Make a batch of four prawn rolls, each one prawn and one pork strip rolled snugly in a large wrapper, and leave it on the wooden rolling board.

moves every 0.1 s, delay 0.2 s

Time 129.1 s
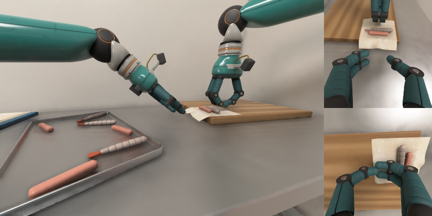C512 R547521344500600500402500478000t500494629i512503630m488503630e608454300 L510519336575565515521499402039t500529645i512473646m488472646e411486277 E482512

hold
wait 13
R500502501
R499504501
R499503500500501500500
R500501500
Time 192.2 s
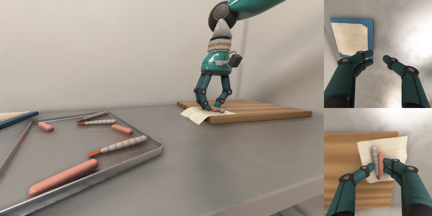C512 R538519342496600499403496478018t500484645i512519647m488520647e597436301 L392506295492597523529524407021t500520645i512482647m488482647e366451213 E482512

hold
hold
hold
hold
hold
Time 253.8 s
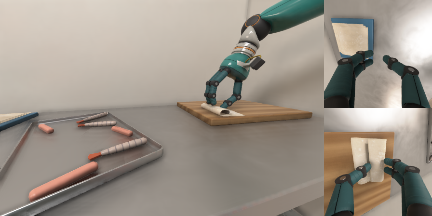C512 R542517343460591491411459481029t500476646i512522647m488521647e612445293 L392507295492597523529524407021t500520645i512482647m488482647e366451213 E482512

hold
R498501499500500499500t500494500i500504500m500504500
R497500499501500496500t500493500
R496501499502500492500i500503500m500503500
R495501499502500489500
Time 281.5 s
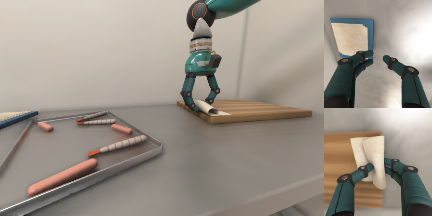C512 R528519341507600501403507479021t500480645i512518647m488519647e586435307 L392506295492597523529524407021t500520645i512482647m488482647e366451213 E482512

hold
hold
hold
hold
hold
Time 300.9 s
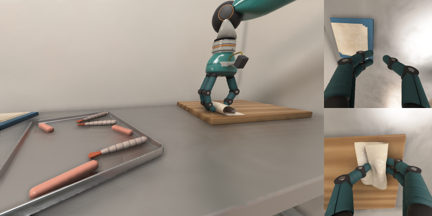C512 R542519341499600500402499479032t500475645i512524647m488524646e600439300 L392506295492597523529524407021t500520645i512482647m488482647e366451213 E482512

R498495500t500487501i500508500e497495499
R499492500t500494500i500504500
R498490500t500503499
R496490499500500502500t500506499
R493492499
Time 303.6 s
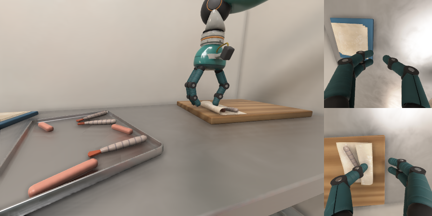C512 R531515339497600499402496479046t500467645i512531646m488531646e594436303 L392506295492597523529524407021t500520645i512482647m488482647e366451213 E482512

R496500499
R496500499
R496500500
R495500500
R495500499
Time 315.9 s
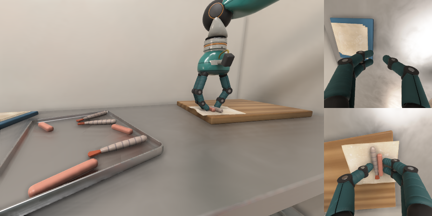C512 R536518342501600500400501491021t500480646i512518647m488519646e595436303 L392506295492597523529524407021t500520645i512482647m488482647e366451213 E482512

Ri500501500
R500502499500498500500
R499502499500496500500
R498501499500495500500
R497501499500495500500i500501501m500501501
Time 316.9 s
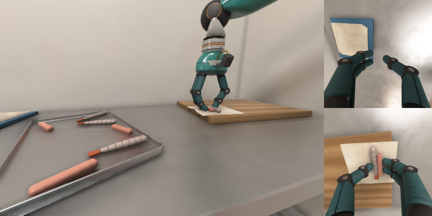C512 R535519341501600500401501484020t500480646i512518646m488518647e594436303 L392506295492597523529524407021t500520645i512482647m488482647e366451213 E482512

Ri500501500
Ri500500499
hold
hold
hold
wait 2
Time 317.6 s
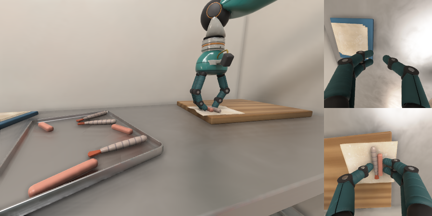C512 R535518341501600500401501484021t500481646i512519646m488519647e594436303 L392506295492597523529524407021t500520645i512482647m488482647e366451213 E482512

hold
R500494500t500497500i500503500m500503499 L506494504500501498500t500503500i500496500m500496500
R500488500500499500500t500491500i500508500m500508499 L514488508500501496500t500512500i500488500m500488500
R500489501499494500500e499494498 L522481511501502494500t500520500i500480500m500480500
R501493501499489499500t500494500m500506500 L527476513501503493500t500525500i500475500m500475500
R503496501499486499500 L529478514501503492500t500520500i500480500m500480500
R505497501499485500500 L531484515500503492500t500512500
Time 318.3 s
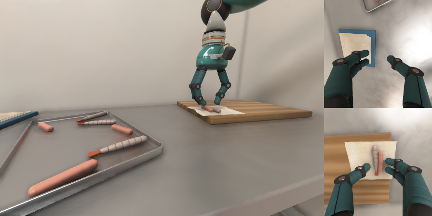C512 R535514341502600500403502475036t500472646i512526646m488526646e594435303 L401498299501597524528523407056t500537646i512465647m488465647e367450219 E482512

R506497501499485500500 L534490515501503493500e506498522
R506497502500485499500 L535496515502503493500
R507498502500484499500 L536501515502504493500
R508499503499484499500 L536503515502504493500
R508498503499485500500 L537502516502504492500e508504522
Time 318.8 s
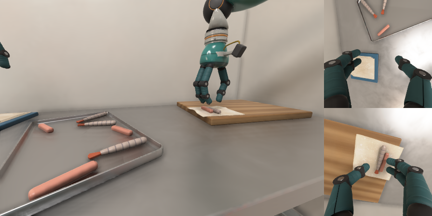C512 R538513342503600499415502448038t500472646i512527646m488527646e596436302 L420494307516595525525521405079t500549646i512453647m488453647e370451231 E482512

R508498502499485500500 L537501516502504492500
R509499502499484499500 L537500516502504493500
R508500502500485499500e503499498 L537499515502504493500
R507501502500485500500 L536500515502503493500
R506500502499484500500 L535502514502503493500
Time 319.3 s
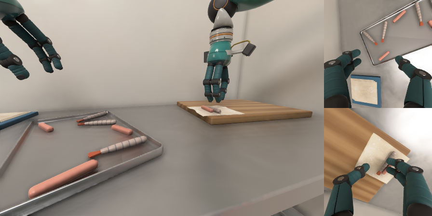C512 R543512343504600498432502427038t500472646i512527646m488527646e598437301 L439494316530592527521521404079t500549646i512452647m488452647e374452242 E482512

R507501502499485499500 L535503516502504493500
R507500503499485499500 L537502518502504493500e516505523
R507500503499485500500 L537502519502504493500
R507500502499485500500 L536502518503504493500
R508500502500485499500 L535503516503503493500
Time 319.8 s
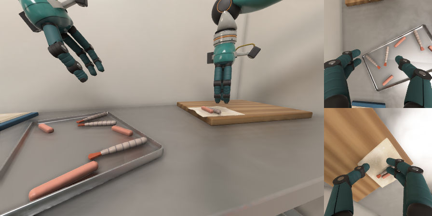C512 R547513345505600498458500409038t500472646i512527646m488527646e601439300 L462495326545585527516522404079t500549646i512452647m488452647e384457257 E482512

R508500502500484499500 L535503516502503493500
R508501502499484500500 L536503516502503493500
R508501502499485500500 L537504515502503493500e520508518
R507501502499485499500e502499497 L537508515502502493500
R506501501499485499500 L536511517502500493500
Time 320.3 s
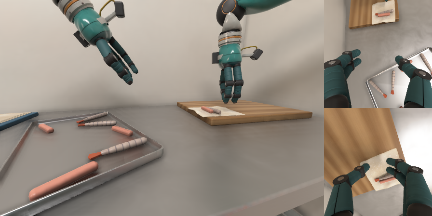C512 R551513346506600499487499401038t500472646i512527646m488527646e603441299 L482497334557578526513523404080t500549646i512452647m488452647e395463268 E482512

R504500501500485500500 L535514518502499493500
R504502501499485500500 L535516518502500493500
R503502501499484499500 L533520517502500493500
R502502501499484499500 L530522516502499493500
R500505500500485500500 L529524513502499494500e522518509
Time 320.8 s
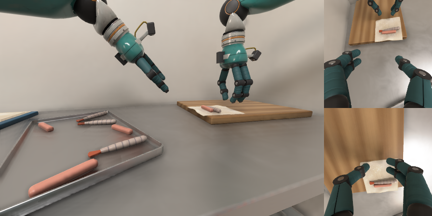C512 R554513347508600499517498402038t500472646i512527646m488527646e604440298 L502504344567569528516524404080t500549646i512452647m488452647e409472277 E482512

R499508500500486500500 L527524511501500496500
R499508500499488500500 L521521508501500498500
R499506500499491500500 L514517504
R499503499 L507508502
L502503500
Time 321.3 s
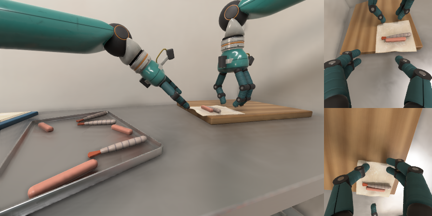C512 R554516347508600500541497409038t500472646i512527646m488527646e604442299 L515516350571564530518525405080t500549646i512452647m488452647e419480281 E482512

hold
hold
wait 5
R501500501 L499501500
R501501501499502499500 L499502500
R501502500499503499500 L500504501
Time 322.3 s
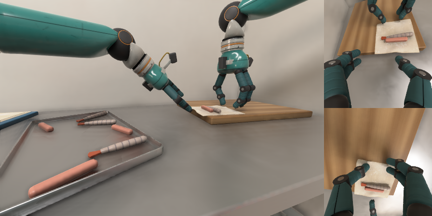C512 R554517347508600500541497409038t500472646i512527646m488527646e604442299 L516517350571564530518525405080t500549646i512452647m488452647e420481281 E482512

R502502500499503500500 L501505501
R503502500 L502505501
R502503501500501500500 L503505502
R500503501 L503505502
R499502501 L502504501
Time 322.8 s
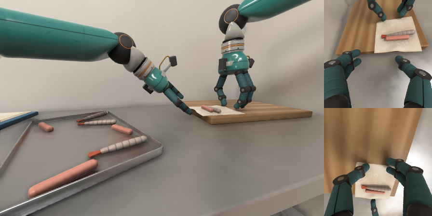C512 R555518347509600498537495407038t500472646i512527646m488527646e604442299 L516519350571564530518525405080t500549646i512452647m488452647e420482281 E482512

R499502500 L502503501
R499503499 L504502501
L505502501
L505501501
L505501501
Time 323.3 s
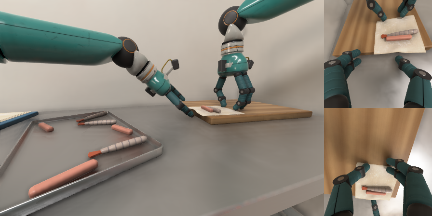C512 R554519347509600499537496407037t500473645i512527646m488527646e603442300 L518521351571564530518525405080t500549646i512452647m488452647e422483281 E482512

L505501501
L504500501
L504499501
Rt500498500 L503497501
L502494501
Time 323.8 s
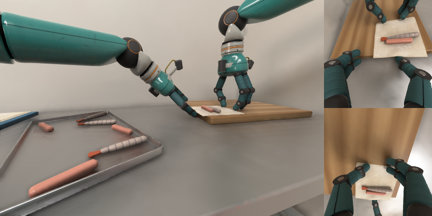C512 R554519347509600499537496407037t500473645i512527646m488527646e603442300 L520521351571564530518525405080t500549646i512452647m488452647e425483282 E482512

Rt500498501 L502493501
L502494500
L503494500t500499500
Rt500498501 L504494501
L506494501t500498500
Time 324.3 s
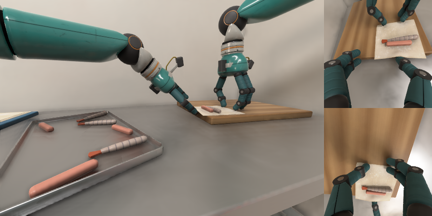C512 R554519347509600499537496407037t500472645i512527646m488527646e604442300 L521519351571564530517525405081t500550646i512452647m488452647e425482282 E482512

L508494501
Rt500497501 L509495501
L506499501t500498500
L506500502
hold
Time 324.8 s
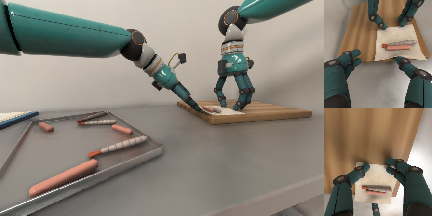C512 R554519347509600499537496407037t500472646i512527646m488527646e604442300 L523516352571564529517525405080t500549645i512452647m488452647e427481283 E482512

Lt500500501
L500501501t500501500
hold
hold
hold
Lt500501500
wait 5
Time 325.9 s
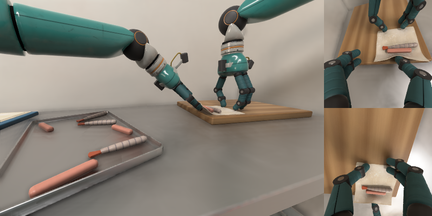C512 R554519347509600499537496407038t500472646i512527646m488527646e604442300 L524516352571564530518525405079t500548645i512452647m488452647e428481283 E482512

L501501500t500502500
R500504500 L502500501
L504500501
Rt500497501 L505499502e504496501
L504498502500500499500
Rt500496501 L503497502501500498500
L503497501501500497500t500499500
L502497501501500497500
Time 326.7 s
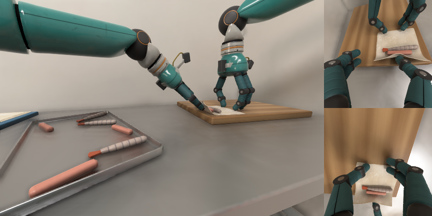C512 R554519347509600499537496407037t500473645i512527646m488527646e603442300 L526516352571564530518524405080t500550645i512452647m488452647e430480284 E482512

L503497501500500497500
L503498501500500497500
L503499501501500497500
L504499501
Rt500495501 L503499501500500498500
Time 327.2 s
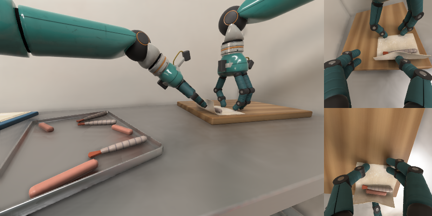C512 R554519347509600499537496407037t500472645i512527646m488527646e604442300 L527514353575559530519525405080t500549645i512452647m488452647e430482283 E482512

L502500501
hold
L501501500
hold
hold
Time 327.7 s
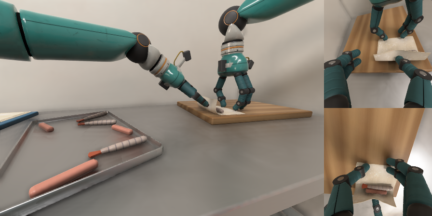C512 R554519347509600499537496407037t500472645i512527646m488527646e604442300 L529514353576557531520525405080t500549645i512452647m488452647e430483283 E482512

hold
hold
hold
hold
hold
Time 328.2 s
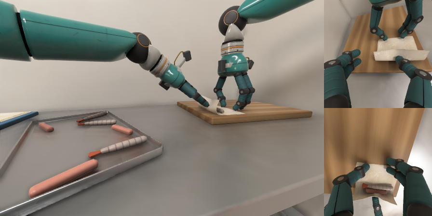C512 R554519347509600499537496407038t500472645i512527646m488527646e604442300 L529514353576557531520525405080t500549645i512452647m488452647e430483283 E482512

hold
L498500501500497499500
L497500500500495498500
L497500500500494498500
L497499500500494498500
L497499499500494498500
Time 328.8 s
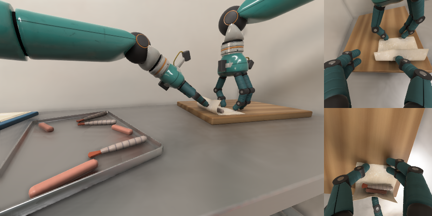C512 R554519347509600499537496407038t500472645i512527646m488527646e604442300 L528514353576556534524524406080t500549645i512452647m488452647e428483283 E482512

L497499499500494498500
L497500499500495498500e493493499
L498501499500495498500
hold
hold
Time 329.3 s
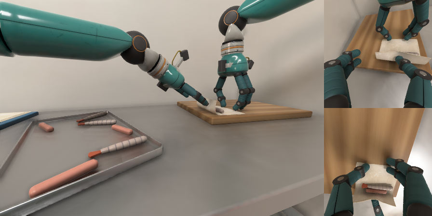C512 R554519347509600499537496407038t500472645i512527646m488527646e603442300 L526513352573553543536523410080t500549645i512452647m488452647e424480282 E482512

hold
hold
hold
L502502496t500493500i500507500m500507500
L504502492t500488500i500512500m500511500
Rt500495502 L505502491m500511500
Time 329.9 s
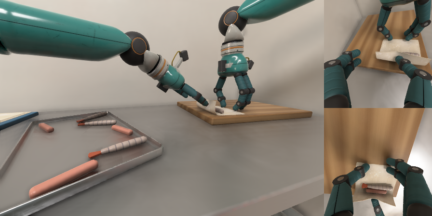C512 R554519347509600499537496407038t500472645i512527646m488527646e603442300 L526514352573552544538523410080t500549645i512452647m488452647e423480282 E482512

L505502491t500491500i500512500m500512500
L505502492t500489500i500512500m500512500
L504502493t500489500i500512500m500512500
Lt500488500i500507500m500507500
Rt500495501 L500501499t500495500i500506500m500506500
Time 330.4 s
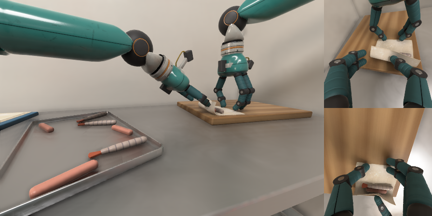C512 R554519347509600499537496407038t500472646i512527646m488527646e604442300 L529515347573552544538523410050t500535645i512468647m488467647e423480282 E482512

L500501500t500495500i500504500m500505500
Lt500495499i500506499m500506499
Lt500498500i500502500m500502500
hold
Lm500499500
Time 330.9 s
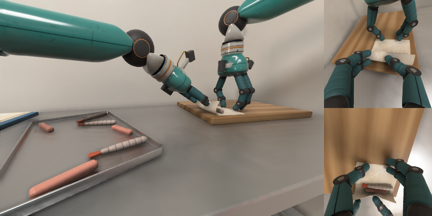C512 R554519347509600499537496407038t500472646i512527646m488527646e604442300 L529515346573552544538523410029t500523645i512478647m488478647e423480282 E482512

hold
hold
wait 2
L500500500500502499500
Rt500495500 L500500499501505498500e497498500
Re498498500 L500500498501508498500
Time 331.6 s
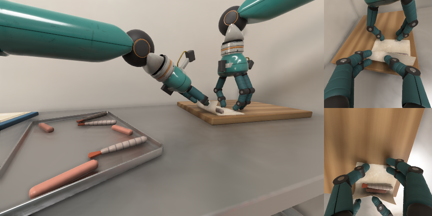C512 R554519347509600499537496407038t500472646i512527646m488527646e604442300 L529515346574552543537523410027t500523645i512478647m488478647e422480282 E482512

L500500496501510497500
L500498496501511496500
L501498496502510497500
L503499495502510497500
L503500495501509496500
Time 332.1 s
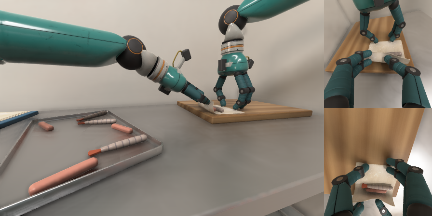C512 R554518347509600499537496407038t500471645i512527646m488527646e603441299 L530513343583547530521524405028t500523645i512478647m488478647e421485281 E482512

Rt500496502 L503500496500507497500
Rt500497502 L502501497500505498500
hold
hold
hold
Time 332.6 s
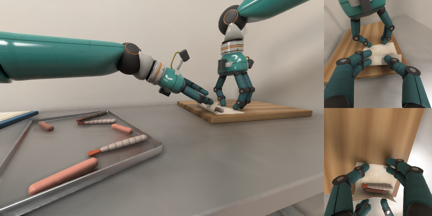C512 R554518347509600499537496407038t500472645i512527646m488527646e603441299 L531513341588542521511524404028t500523645i512478647m488478647e423492280 E482512

hold
hold
Rt500497501
L500501501
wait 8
L500501501
L501501502
L503501501500500499500
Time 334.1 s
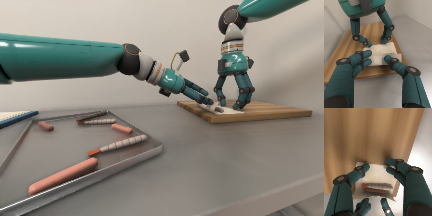C512 R554518347509600499537496407038t500472646i512527646m488527646e603441299 L531513341588542521512524404028t500523645i512478647m488478647e423492280 E482512

L503502501
L502503501501500499500
Rt500498500 L502503501
L503503501500500499500
L503503501500500498500
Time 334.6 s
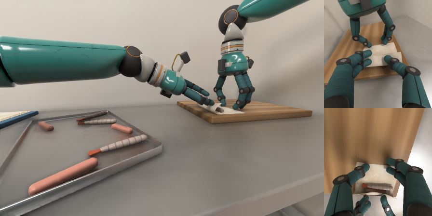C512 R554518347509600499537496407038t500472646i512527646m488527646e603441299 L532514342589541521512524404028t500523645i512478647m488478647e425494280 E482512

L501503501
L500502501
hold
Rt500498501
hold
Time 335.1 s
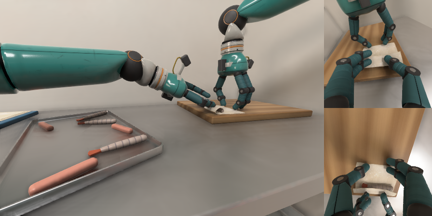C512 R554518347509600499537496407038t500472645i512527646m488527646e603441300 L533515342589539521512524404028t500523645i512478647m488478647e425496279 E482512

hold
hold
Lt500501500
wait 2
Rt500498501
hold
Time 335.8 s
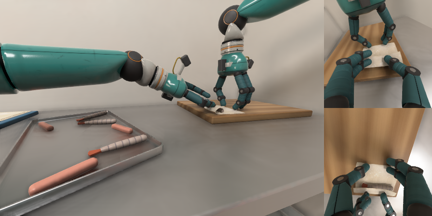C512 R554518347509600499537496407037t500472645i512527646m488527646e603441300 L533515342589539521512524404027t500523645i512478647m488478647e425496279 E482512

Rt500498502
R499503499
R497504498 Lt500502501
R494504498499499500500
R493504497
R493504497
R494505497t500497500
R493505497
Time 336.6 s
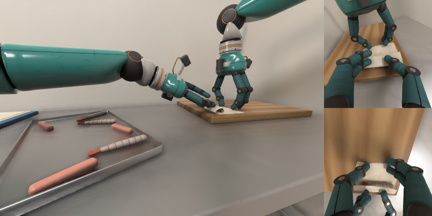C512 R552518347508600500537497407037t500472646i512527646m488527646e602441300 L533515342589539521512524404028t500523646i512478647m488478647e425496279 E482512

R493505497
R493504497
R494504498
R496504498
R497504499499499500500
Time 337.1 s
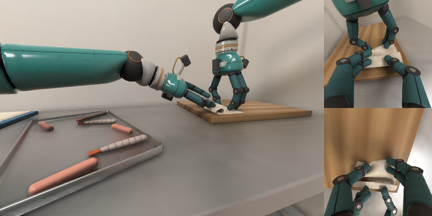C512 R549518346508600500537497407038t500472645i512527646m488527646e601441301 L533515342589539521512524404028t500523646i512478647m488478647e425496279 E482512

R498504499
hold
hold
hold
hold
hold
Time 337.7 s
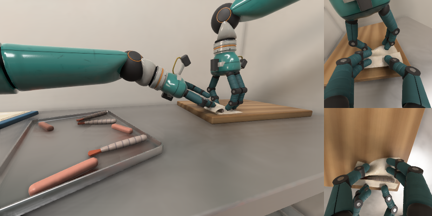C512 R548518345508600500538497407037t500472645i512527646m488527646e600441302 L533515342589539521512524404028t500523646i512478647m488478647e425496279 E482512

Lt500501500
hold
hold
hold
hold
hold
